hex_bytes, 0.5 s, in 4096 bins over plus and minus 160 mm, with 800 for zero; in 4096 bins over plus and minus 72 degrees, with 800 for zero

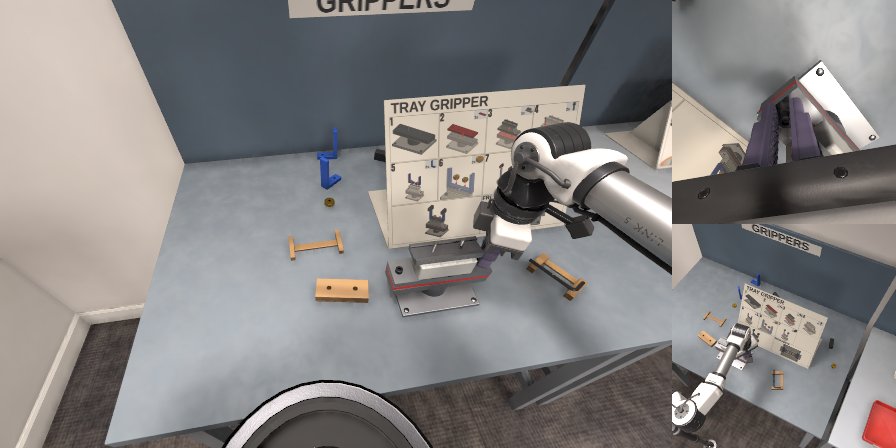R 268 445 327, 0 100 0, -33 1 -94, 12. Base. Camera 527, 0 74 68, 100 0 0

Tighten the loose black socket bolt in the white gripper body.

80080A80180B7FD807C12800800800
